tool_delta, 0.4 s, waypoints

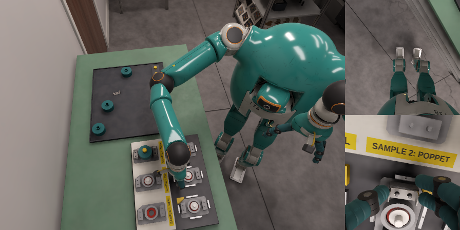R 19 863 259, -1 100 0, -38 -1 92, 30, tips 0 -24 145, 12 22 146, -12 26 146. L 356 609 279, 0 100 0, -87 0 49, 126, tips 0 75 145, 12 -74 147, -12 -74 147. Base. Camera 916, 0 85 53, 100 -1 0

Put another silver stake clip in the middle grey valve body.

R500500501500500500499t500499500i500501500m500500500
